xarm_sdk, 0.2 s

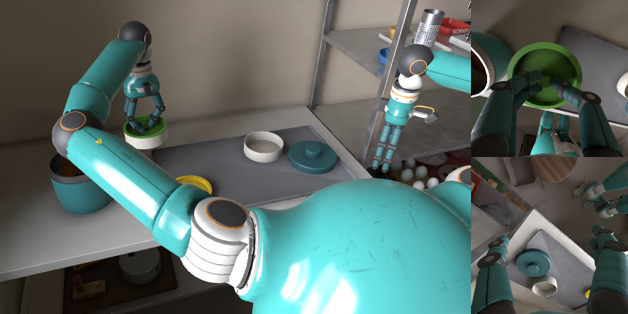R 378 -250 985, 0 0 -100, -76 64 0, 126, tips 0 -75 146, 12 74 147, -12 74 147. L 589 338 995, 1 0 -100, 35 -94 1, 11, tips 0 10 144, 12 -18 146, -12 -18 145. Base. Camera -294 301 1534, 78 -18 -60, -21 -98 2
right.set_servo_cartesian([377.6, -250.4, 985.0, 179.9, -0.3, -130.1])
right.set_gripper_position(850)
right.move_thumb(0.0, -74.9, 145.6)
right.move_index(11.5, 73.6, 146.7)
right.move_middle(-11.5, 73.6, 146.7)
left.set_servo_cartesian([588.9, 338.4, 994.7, 179.6, -0.3, 20.4])
left.set_gripper_position(73)
left.move_thumb(0.0, 9.6, 144.4)
left.move_index(11.5, -18.4, 145.7)
left.move_middle(-11.5, -18.4, 145.4)
base.move(0.0, 0.0, 0.0)

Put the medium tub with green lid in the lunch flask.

right.set_servo_cartesian([377.6, -250.5, 985.6, 180.0, -0.2, -130.1])
left.set_servo_cartesian([573.0, 381.2, 1009.4, 179.7, -0.2, 20.4])
left.set_gripper_position(0)
left.move_thumb(0.0, -8.4, 135.2)
left.move_index(11.5, -1.8, 139.8)
left.move_middle(-11.5, -3.7, 140.2)
